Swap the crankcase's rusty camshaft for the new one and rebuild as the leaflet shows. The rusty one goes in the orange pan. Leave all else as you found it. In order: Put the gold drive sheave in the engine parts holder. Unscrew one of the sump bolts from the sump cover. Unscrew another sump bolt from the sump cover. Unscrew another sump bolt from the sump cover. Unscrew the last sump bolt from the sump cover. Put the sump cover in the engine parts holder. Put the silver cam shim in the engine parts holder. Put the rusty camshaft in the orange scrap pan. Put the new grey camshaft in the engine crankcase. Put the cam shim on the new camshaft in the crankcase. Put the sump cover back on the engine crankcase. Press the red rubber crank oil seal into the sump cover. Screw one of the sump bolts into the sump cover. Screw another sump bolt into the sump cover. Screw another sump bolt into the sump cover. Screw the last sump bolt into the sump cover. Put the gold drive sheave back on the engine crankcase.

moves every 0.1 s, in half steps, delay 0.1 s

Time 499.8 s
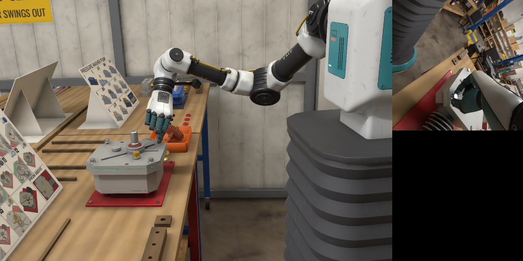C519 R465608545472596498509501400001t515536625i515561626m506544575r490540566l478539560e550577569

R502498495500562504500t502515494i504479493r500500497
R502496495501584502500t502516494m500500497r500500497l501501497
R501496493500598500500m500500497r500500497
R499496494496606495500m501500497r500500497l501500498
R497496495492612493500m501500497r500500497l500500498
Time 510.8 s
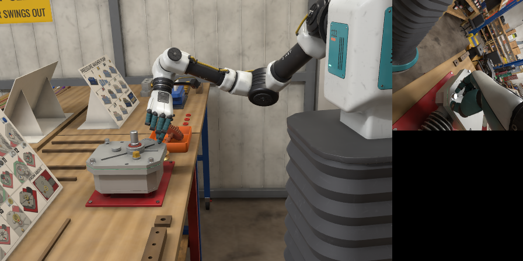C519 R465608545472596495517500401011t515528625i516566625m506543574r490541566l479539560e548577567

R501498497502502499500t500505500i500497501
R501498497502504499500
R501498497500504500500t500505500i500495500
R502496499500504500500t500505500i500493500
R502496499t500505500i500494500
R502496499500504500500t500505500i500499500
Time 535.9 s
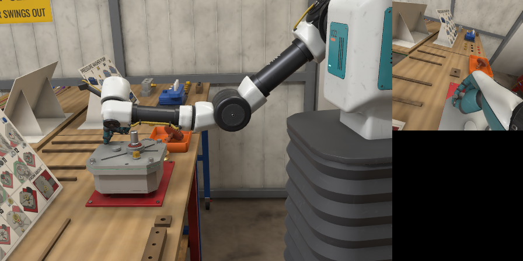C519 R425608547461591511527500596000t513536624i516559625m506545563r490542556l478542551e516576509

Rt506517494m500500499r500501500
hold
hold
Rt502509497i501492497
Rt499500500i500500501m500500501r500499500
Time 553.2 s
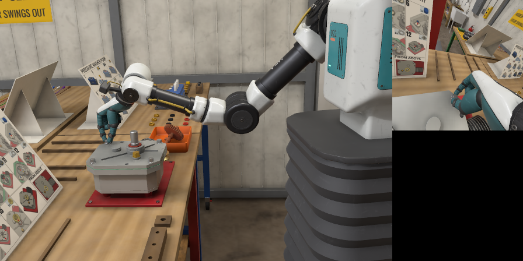C519 R425608548485598485429499570001t515536624i516558625m506544563r490541556l478541551e526585525

R507498492492612524500
R505498491497610517500
R502496490501596511500
R501496493501572506500
R500496496501546502500t505516495l500501500
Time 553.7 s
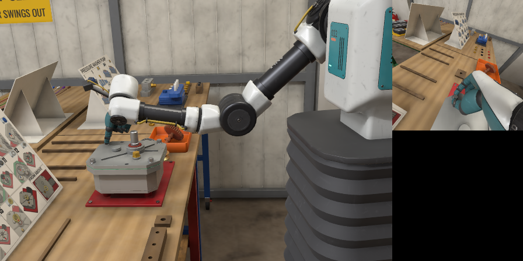C519 R425608547461592505511500599001t514536624i517558625m506545563r490543556l478541551e520580511

hold
hold
R502496499
hold
Rt504513495i502487495
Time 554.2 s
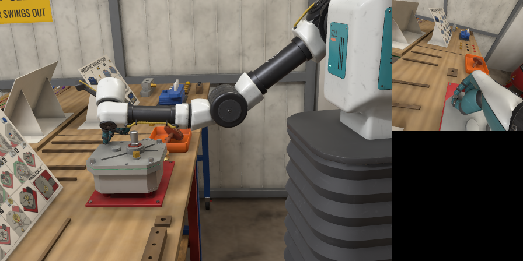C519 R425608547462591513531499595001t514536624i516558625m506545563r490543556l478542551e515574509

R502496499500502500500t501505499i500495499
Rt500499500i500501500
R502496499500494500500t500497500i500503500
R503496501500480500500t501496500i500505500
R504498503499454498500t501494500i499506500m500500502r500499502l500500502
R504498505498428496500i499504500m500499507r500498506l501498505
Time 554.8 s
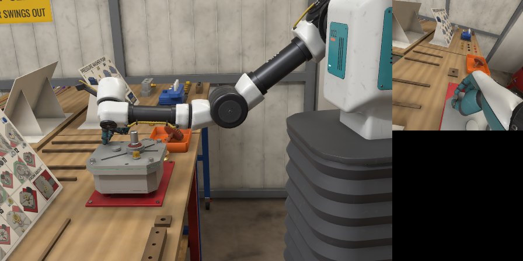C519 R425608547462592511527499596006t514533624i516562626m506545563r490543556l478542551e516576509

R503496505500406491500m500499505r500499505l501497506
R500492504504394485500m500499507l500499503
R495492504509388478500m500500505r500498503l500500502
R494494501516386474500m500500505r500498503l500500502
R494494496524388473500r500499503
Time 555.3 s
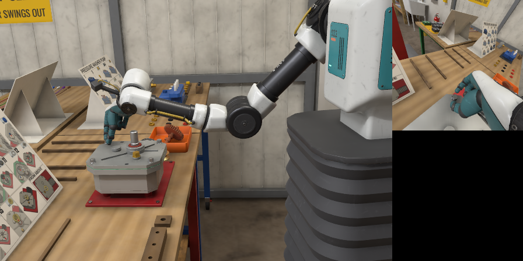C519 R425608548477596485445500584012t514528624i516566626m506544572r490540563l478540557e526586524

R495494494533390475500
R496494491540392481500r500501501l501500501
R500494491543390488500r500501501
R505494491545388496500
R508496494544388503500r500500501l500499501
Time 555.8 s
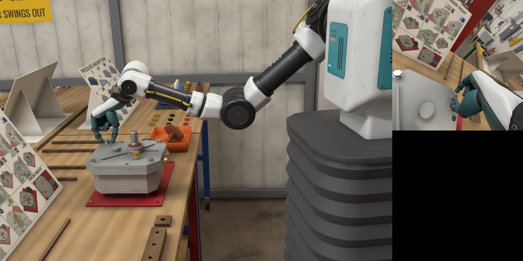C519 R424608547500600503401500514012t514528624i516566626m506544574r490540565l479540559e523582529

R508500494539386512500
R510500497532386516500
R509498500522388518500
R510498502514392515500
R508498503508402512500
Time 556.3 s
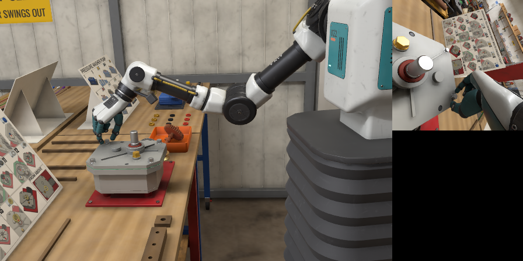C519 R424608547475594524431500428012t514528624i516566626m506544574r490540566l478539560e526581539

R506494504501416506500
R503494501499444503500
hold
hold
R505496497
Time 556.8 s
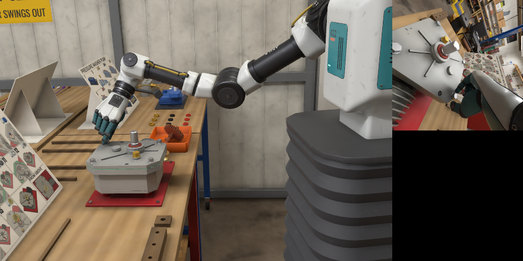C519 R424608548460591508482500402012t514528624i516566626m506544574r490540566l478539560e520571545

hold
Rt501504500i500494500
hold
R504496498500502500500t500504500i500494500
R504496498500504500500t500504500i500496500
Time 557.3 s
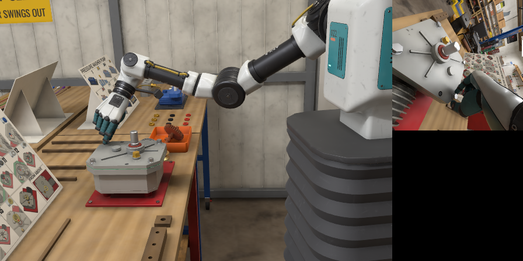C519 R425608548460591508482500402007t515531624i516562626m506544574r490540566l478539560e520571545

R504496500500504500500i500499499
R503496501500504500500t500504500
R502496499500506500500t500504500
R503496496500508500500t500504500i500499500
R503496496500518500500t500501500
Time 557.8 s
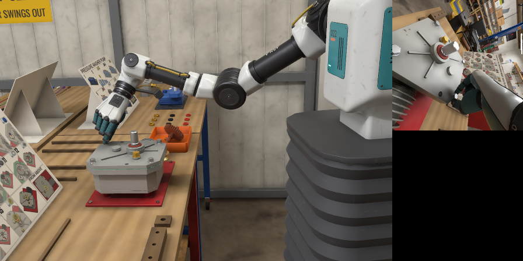C519 R425608548461592509478500403002t515536624i515562625m506544574r490540566l478539560e521572545

R502496495501542497500t501507498i502492498m500500499r500500499l501500498
R501496493497568495500t502513495i503485495m500500497r500500497
R498496492493590490500t502515494i503482493l501501497
R497496495489604486500t502515494m500500497r500500497
R496494497481610483500t502516494i502483493m500500497r500500497l501500497
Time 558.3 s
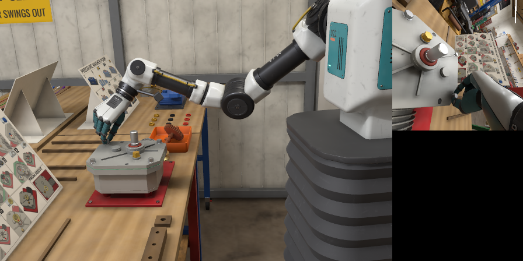C519 R425608548471593521441500419000t515537624i516560625m506544572r490540564l479539558e526580541

R496494500472614484500i502483494m500500497r500500497l500500498
R497494504463616489500m500500497r500500497l500500498
R498494505458616496500m500500497r500501497l500500498
R501496506455614504500
R505496506457610512500m500500497r500501498l500501498
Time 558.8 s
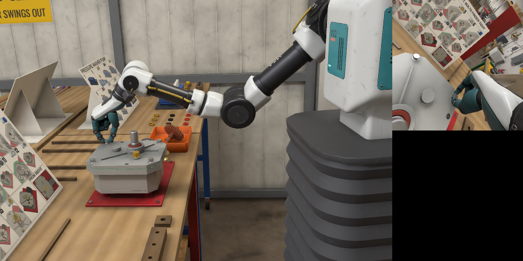C519 R424608548500600508400500501000t515537624i516560625m507544567r490540559l479540554e524582530

R507496505460610519500
R508498503467610525500
R509498500474612528500i503484494m500501498r500501499l500501499
R510498497482612527500
R508498494489614523500
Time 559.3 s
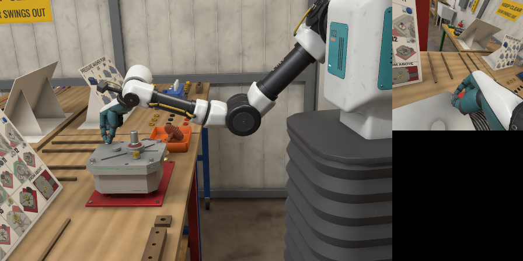C519 R425608548478596485441499581000t515536624i516559625m507544564r490541557l478541552e527586523

R505498491497610517500t502518494r499501499l500501499
R503496492502598513500
R502496495503574505500
R503496496501548502500
R502496499500526500500
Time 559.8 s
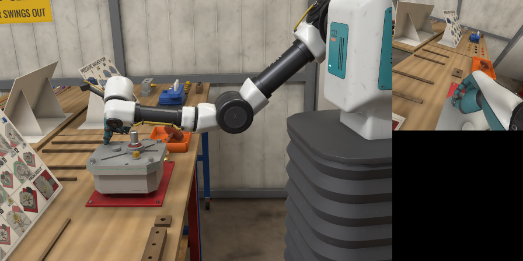C519 R425608547461592510525499597001t514536624i516559625m507545563r489542556l478542551e516576509

hold
Rt504518494r500501500
hold
R503496501t504515495i502487496
Rt501506498i500495498
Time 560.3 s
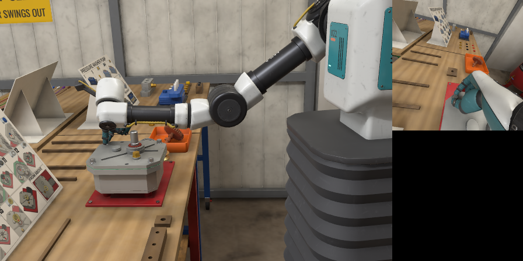C519 R425608547462592513532499595001t515536624i516559625m507545563r490543556l478542551e514574509

Rt500499500i500501500r500499500
R503496501501492502500t499497500i499503500
R503496501501482502500t500496500i500505500
R504498503500458500500t500494499i499506500m500498503r500500503l501498503
R502496504498432496500t501495499i500503500m500499504r500499504l500499503
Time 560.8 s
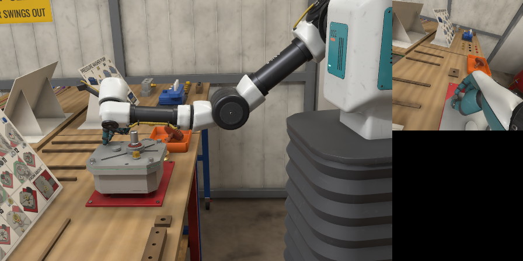C519 R425608548461591511524499597007t514531625i516563625m507545563r490542556l478542551e516576509

R503496505499408489500i499501500m500499507r500497505l500499503
R500494504501394484500t500499500m500500506r500499506l501498505
R497494504509388478500m500500502r500500505l501498505
R494492501516388474500m499500502r500500502l501499503
R494492496525390474500t500501500m499500502r500500502l500500502
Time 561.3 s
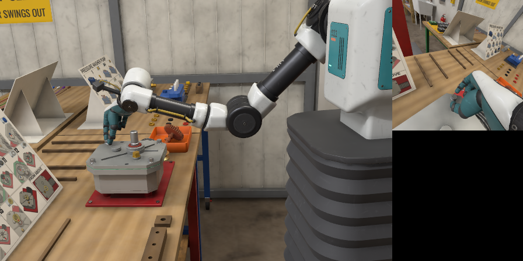C519 R425608548480597485439500579012t515527624i515565625m507543570r490540565l479539558e526586524

R494492492531390476500
R497494490537390480500m500500502
R500496491542388486500m500500502
R503496492545388496500
R505496493546386502500
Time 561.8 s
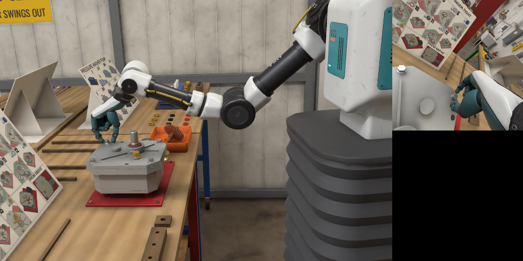C519 R424608548500600506400500507011t515528624i515565625m506543573r490540566l478539559e524582529

R508498494540386509500
R510498497534386515500
R511498499522388518500
R510498502515390517500
R508498503506400513500
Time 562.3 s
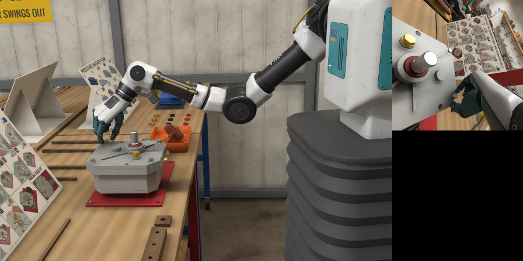C519 R425608548473593523436501423011t515528624i515565625m506543574r490540566l478539559e526581538

R504496505502414508500
R504494503499442503500
hold
R505496496500492500500
hold
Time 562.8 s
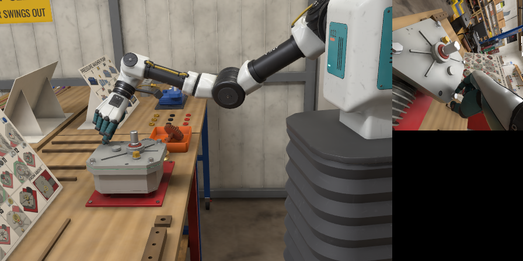C519 R425608548460591507482500402011t515528624i515565625m506543574r490540566l478539559e520571545

hold
hold
R502496499
R502496499500502500500t500504500i500496500
hold
R502496499500504500500i500495500
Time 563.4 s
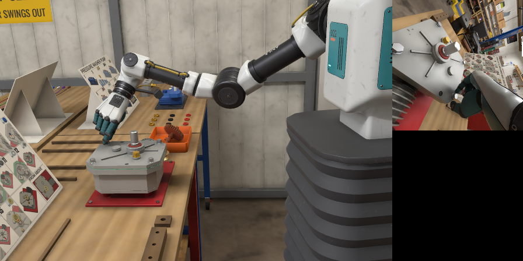C519 R425608548460591508482500402008t515530624i515563625m506543574r490540566l478539559e520571545

R501496497500504500500t500503500i500495500
R503496496500504500500t500503501i500499500
R504496498500504500500i500501500
R504496498500508500500t500504500
R504496498500514500500t500506500
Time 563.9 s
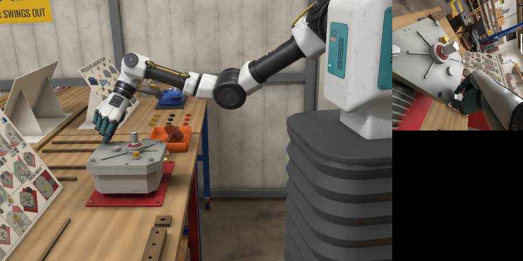C519 R425608548461591508479500402003t515534625i515561626m506543574r490540566l478539559e521572545

R502496495501536497500t500506500
R499496494500562496500t501504498i501494498
R498496492494588492500t501509496i502486496m500500498r500500498l501500498
R497496493489602487500t502515494i503481494m500500497r500500497
R494494496481610483500t503517494i503482494m500500497r500500497l501500497
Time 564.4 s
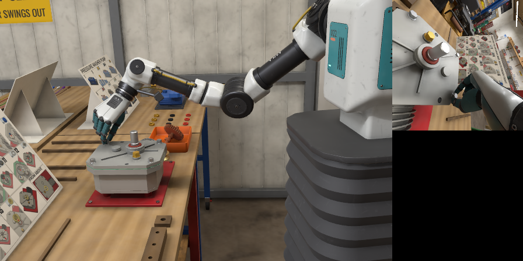C519 R425608548473594522437500422000t514537624i516561625m506543573r490540565l479539558e526581539

R496494500472614484500m500500497r500500497
R497494504463616489500m500500497r500500497l501500498
R498496505459616493500m500500497r500500497l500501498
R501496506455614499500m500500497r500500497l500500498
R504496505455612508500t503518493m500500497l500500498
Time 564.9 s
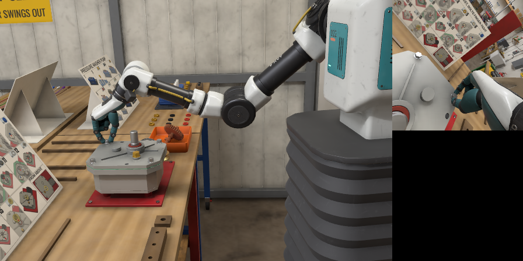C519 R424608548500600506400500507000t515537625i517559625m506544568r490540560l479540555e524582530

R506498504460610517500m500500497r500501497l500501498
R508498503467610523500
R509498500473612526500m500501498l500501498
R509498496483614528500
R506498495488614526500m500501498r500501499l500501499
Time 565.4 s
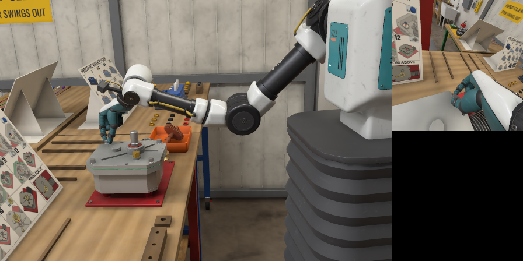C519 R425608548476596485446500584000t515537624i517559625m506544564r490541557l478541552e526586521

R505498491496610520500
R503496492500602513500
R501496493501580506500t505518493r499501499
R501496497501554502500
R502494499500528500500
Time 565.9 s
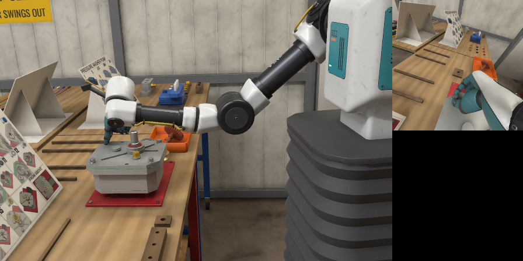C519 R425608547460591508519500598000t514537624i517559625m506545563r490542556l478542551e518579510

hold
hold
Rt505517494i501486495r500501500
R500494500500502500500t502508498i500493498
R500496500500500500500t499500500i501500500r500499500
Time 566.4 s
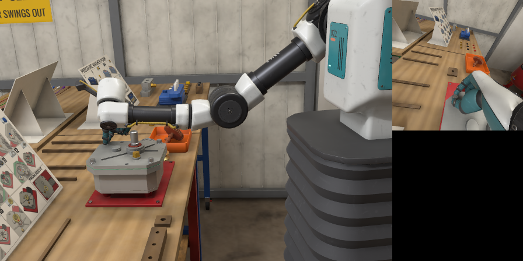C519 R425608547461591513531500595001t514536624i516559625m506545563r489543556l478542551e515575509

R503496501500492500500t500498500i501502500r500499500
R503496501499478498500t501496500i501504500
R504498503499452498500t501493500i499507500m500499503r500499502l500499502
R503496505500426496500t502494500i499504500m500499504r500499504l500499503
R503496507501404488500t501497500i499502500m500500507l501497504
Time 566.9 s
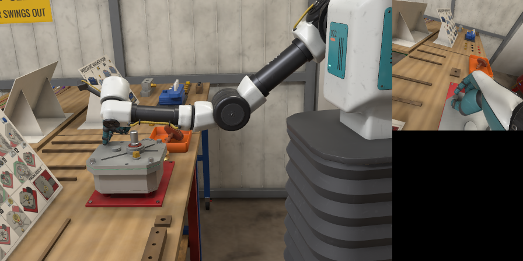C519 R424608547461592507518500598008t514531625i517563626m506545563r490542557l478541551e518579511

R500494504505392482500i499500500m500500506r500499506l501498506
R496494502511388477500m500500506r500499506l501499505
R493494499518386473500m500499504
R494494496524388473500m500500502
R495492494533390475500m500500502l500500501
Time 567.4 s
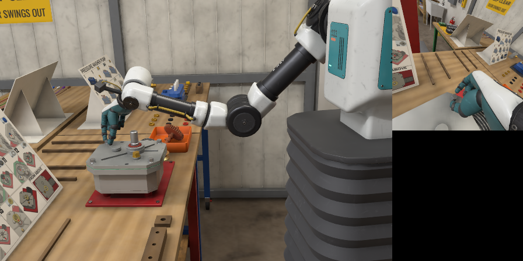C519 R425608548485598486429499571011t515528625i515566626m506543573r490540565l479539559e525585526

R498494492540390481500
R500494491543388488500
R505496491545386496500
R505498493543386506500
R508500494537386513500
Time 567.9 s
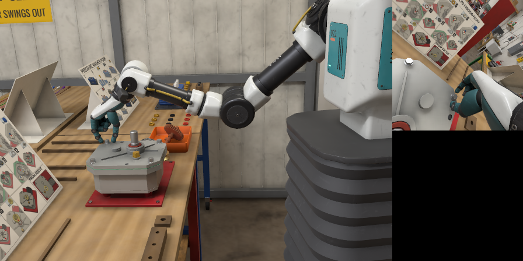C519 R424608548498599515401500484011t515528625i515566626m506543574r490540566l479539560e524582532

R510498497530388516500
R511496499522388518500
R510498502514392515500
R506498504505404511500
R504496505501420506500
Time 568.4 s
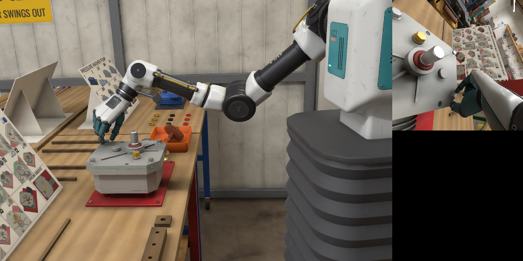C519 R425608548469593521446501416011t515528625i515566626m506543574r490540566l479539560e526579542

R504494500499450503500
R504494498
R505496497500494500500
hold
hold
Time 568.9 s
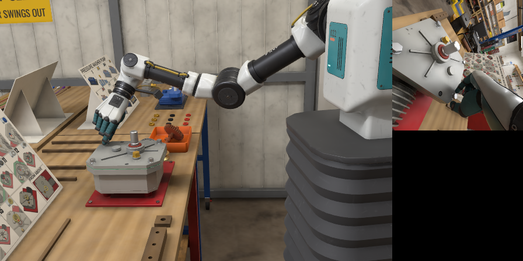C519 R425608548460591507482500402011t515528625i515566626m506543574r490540566l479539560e520571545

R502496499t500506500i500495500
R502496499500502500500
R501496497500504500500t500506500i501494500
R503496496500504500500t500505500
R504496498500504500500t500505500i500499500
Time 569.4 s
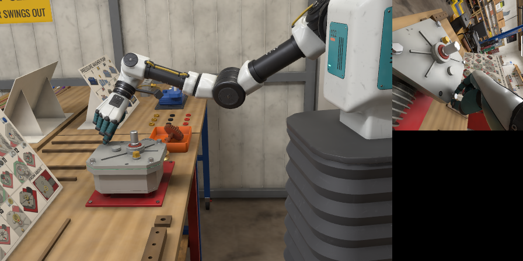C519 R425608548460591508481500402004t515534625i515562626m506543574r490540566l479539560e520571545

R504496498500504500500t500501499i500497499
R504496498500508500500t501507497i501491497m500500499l500500499
R503496496500516500500t501513495i502484494m500500497r500500497l501500497
R502496495501538497500t502517494i503481493
R500496496500562496500m500500497r500500497l501501497
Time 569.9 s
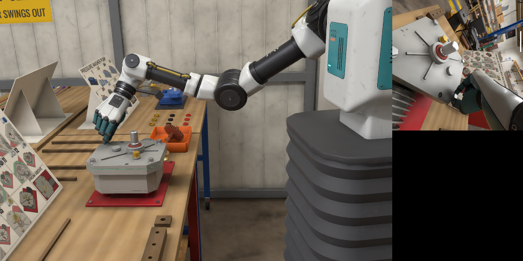C519 R425608548461592510475500403000t515536624i516560625m506544573r490540565l479539558e522573545

R499496494494586492500m500500497r500500497l501500497
R497496495489600487500m500500497l500500498
R496494497481610483500m500500497r500500497l500500498
R496494500472614483500
R495494504464616486500m500500497r500501497l500501498
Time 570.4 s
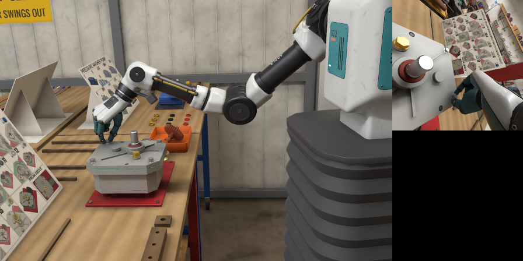C519 R425608547483596524418500442000t515537624i516559625m507544569r490540560l479539554e526582536

R498494505459616493500
R501496506456614501500m500500497l500501498
R505496506456614510500
R507498505460610517500m500501497r500501499l500501499
R510498502465612524500
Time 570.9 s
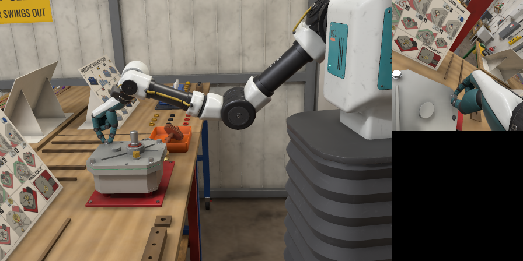C519 R424608548498600495406500534000t515536624i516559625m507544565r490540557l478541551e524583529

R511498499473612526500
R509498496480614527500r500502499l500501500
R508498494488614526500
R505498491496610520500
R503496492500602513500
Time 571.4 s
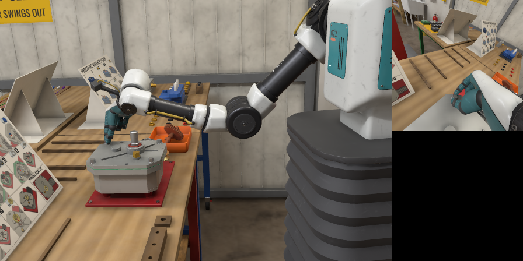C519 R425608548467594490472500596001t515536624i516558625m507545563r490543556l478542551e525586518

R501496493501580506500
R502496495502554504500
R503496496501528502500
hold
R502496499500502500500
